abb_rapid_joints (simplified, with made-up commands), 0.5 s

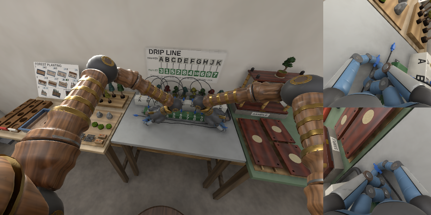R joints 23 98 -129 89 79 -92 -26, 716 -324 15, 2 -71 -70, -4 70 -71, 0, tips 0 33 124, 17 -2 178, 0 -27 67, -11 0 175. L joints 13 100 -131 92 83 -92 -20, 691 218 16, 9 70 -70, 10 70 71, 0, tips 0 -33 124, 16 0 176, 0 27 67, -14 -1 177. Torso joints 231. Base. Camera 120 12 700, 72 12 -68, 16 -99 0
T_ROB_R: MoveAbsJ [22.8,98.4,-129.1,89.1,79.1,-92.0,-25.6], v10, fine, tool0;
T_ROB_R: g_MoveTo 0.0;
T_ROB_R: Set_thumb [0.0,32.8,124.5];
T_ROB_R: Set_index [17.0,-1.6,178.3];
T_ROB_R: Set_middle [-0.1,-26.6,67.2];
T_ROB_R: Set_ring [-10.5,0.0,174.6];
T_ROB_L: MoveAbsJ [13.0,100.1,-130.6,92.4,83.2,-91.7,-20.0], v10, fine, tool0;
T_ROB_L: g_MoveTo 0.0;
T_ROB_L: Set_thumb [0.0,-32.5,124.3];
T_ROB_L: Set_index [15.6,-0.5,176.3];
T_ROB_L: Set_middle [-0.1,26.6,67.3];
T_ROB_L: Set_ring [-13.5,-0.9,176.5];
Set_torso [230.6];
Set_base [0.0,0.0,0.0];

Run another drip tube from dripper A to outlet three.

T_ROB_R: Set_thumb [0.0,34.1,119.8];
T_ROB_R: Set_index [5.0,0.2,171.8];
T_ROB_R: Set_middle [0.9,8.4,26.2];
T_ROB_R: Set_ring [-1.4,-0.7,168.7];
T_ROB_L: MoveAbsJ [13.0,100.0,-130.7,92.3,83.2,-91.6,-20.1], v10, fine, tool0;
T_ROB_L: g_MoveTo 0.2;
T_ROB_L: Set_thumb [0.0,-34.5,121.4];
T_ROB_L: Set_index [11.2,-0.5,174.0];
T_ROB_L: Set_middle [1.0,-8.2,26.2];
T_ROB_L: Set_ring [-11.1,-3.7,175.4];
Set_base [0.1,-0.1,0.0];
